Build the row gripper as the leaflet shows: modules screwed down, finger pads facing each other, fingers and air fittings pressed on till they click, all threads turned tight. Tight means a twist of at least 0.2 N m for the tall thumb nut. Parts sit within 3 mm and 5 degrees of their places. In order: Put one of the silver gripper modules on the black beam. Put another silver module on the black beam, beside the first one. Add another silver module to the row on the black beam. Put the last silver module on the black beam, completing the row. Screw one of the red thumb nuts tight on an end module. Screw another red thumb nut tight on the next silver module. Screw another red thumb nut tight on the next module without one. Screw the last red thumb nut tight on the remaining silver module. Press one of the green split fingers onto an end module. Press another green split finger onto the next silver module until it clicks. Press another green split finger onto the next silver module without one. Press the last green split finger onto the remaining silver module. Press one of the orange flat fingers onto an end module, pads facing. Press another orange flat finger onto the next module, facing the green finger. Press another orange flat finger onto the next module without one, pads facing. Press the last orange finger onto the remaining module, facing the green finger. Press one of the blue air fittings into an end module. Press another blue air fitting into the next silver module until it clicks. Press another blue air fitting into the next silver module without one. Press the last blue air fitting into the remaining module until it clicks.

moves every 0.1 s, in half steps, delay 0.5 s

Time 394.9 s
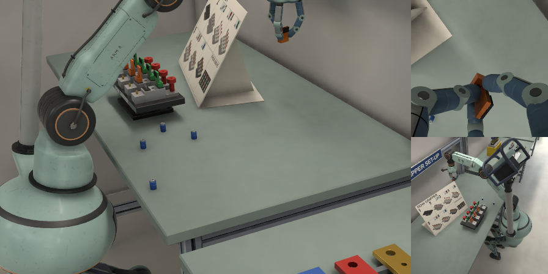C526 R543624663500600501566501425012t500493641i516503645m483504645e464576626

R404498491500462500500
R406498493500464500500
R406498493500462500500
R406498493499462501500
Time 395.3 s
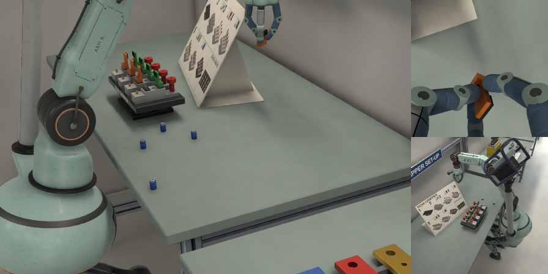C526 R526624659501600501584500446012t500493641i516503645m483504645e446564618

R406498493499462501500i482498492
R403498493500462500500
R401498494500462500500
R405498496499464501500
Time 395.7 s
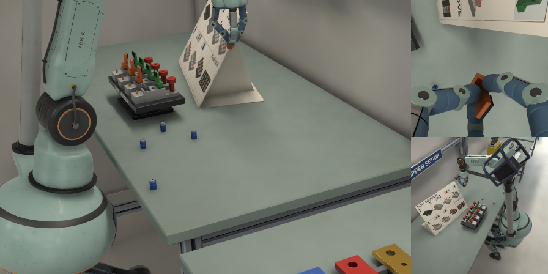C526 R505624657502600502596499472012t500493641i516503645m483504645e429557610

R411500496500466503500
R425500497501472501500
R443498499501478501500
R459498502500484503500
